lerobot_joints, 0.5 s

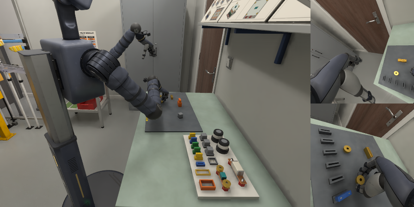R joints 35 19 -47 94 10 -81 50, 583 -94 27, 0 0 -100, 100 -7 0, 20, tips 15 27 124, 24 62 126, 7 62 125, -10 40 62, -21 40 56. L joints 71 10 -39 91 30 -111 41, 615 70 340, 0 0 -100, -100 0 0, 96, tips 15 12 123, 21 -106 124, 4 -106 125, -13 -107 122, -28 -104 102. Torso joints 790. Base. Camera -259 -823 572, 65 61 -45, 69 -73 0
{"right_j1.pos": 34.9, "right_j2.pos": 18.7, "right_j3.pos": -46.7, "right_j4.pos": 94.1, "right_j5.pos": 9.9, "right_j6.pos": -81.0, "right_j7.pos": 49.5, "right_grip.pos": 21, "right_thumb_x.pos": 14.6, "right_thumb_y.pos": 26.8, "right_thumb_z.pos": 124.3, "right_index_x.pos": 24.0, "right_index_y.pos": 62.1, "right_index_z.pos": 125.8, "right_middle_x.pos": 6.7, "right_middle_y.pos": 62.0, "right_middle_z.pos": 124.6, "right_ring_x.pos": -9.7, "right_ring_y.pos": 40.4, "right_ring_z.pos": 62.3, "right_little_x.pos": -20.8, "right_little_y.pos": 39.7, "right_little_z.pos": 56.3, "left_j1.pos": 71.4, "left_j2.pos": 10.4, "left_j3.pos": -38.6, "left_j4.pos": 90.6, "left_j5.pos": 30.2, "left_j6.pos": -111.0, "left_j7.pos": 41.2, "left_grip.pos": 100, "left_thumb_x.pos": 15.0, "left_thumb_y.pos": 12.0, "left_thumb_z.pos": 123.1, "left_index_x.pos": 21.1, "left_index_y.pos": -105.7, "left_index_z.pos": 124.2, "left_middle_x.pos": 4.0, "left_middle_y.pos": -106.2, "left_middle_z.pos": 125.3, "left_ring_x.pos": -12.6, "left_ring_y.pos": -106.9, "left_ring_z.pos": 121.5, "left_little_x.pos": -28.1, "left_little_y.pos": -104.4, "left_little_z.pos": 102.2, "t1.pos": 790.3, "forward.pos": 0.0, "left.pos": 0.0, "turn_left.pos": 0.0}

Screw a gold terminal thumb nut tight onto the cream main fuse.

{"right_j1.pos": 37.3, "right_j2.pos": 18.6, "right_j3.pos": -45.1, "right_j4.pos": 97.5, "right_j5.pos": 11.8, "right_j6.pos": -86.2, "right_j7.pos": 48.3, "right_grip.pos": 6, "right_thumb_x.pos": 15.6, "right_thumb_y.pos": 37.8, "right_thumb_z.pos": 122.3, "right_index_x.pos": 22.9, "right_index_y.pos": 55.2, "right_index_z.pos": 123.8, "right_middle_x.pos": 6.5, "right_middle_y.pos": 58.6, "right_middle_z.pos": 123.2, "right_ring_x.pos": -9.5, "right_ring_y.pos": 41.3, "right_ring_z.pos": 56.7, "right_little_x.pos": -21.0, "right_little_y.pos": 40.6, "right_little_z.pos": 52.3, "left_j1.pos": 71.4, "left_j2.pos": 10.4, "left_j3.pos": -38.6, "left_j4.pos": 90.6, "left_j5.pos": 30.2, "left_j6.pos": -111.0, "left_j7.pos": 41.2, "left_grip.pos": 100, "left_thumb_x.pos": 15.0, "left_thumb_y.pos": 12.0, "left_thumb_z.pos": 123.1, "left_index_x.pos": 21.1, "left_index_y.pos": -105.6, "left_index_z.pos": 124.2, "left_middle_x.pos": 3.9, "left_middle_y.pos": -106.2, "left_middle_z.pos": 125.3, "left_ring_x.pos": -12.6, "left_ring_y.pos": -106.9, "left_ring_z.pos": 121.5, "left_little_x.pos": -28.2, "left_little_y.pos": -104.4, "left_little_z.pos": 102.2, "t1.pos": 790.3, "forward.pos": 0.0, "left.pos": 0.0, "turn_left.pos": 0.0}
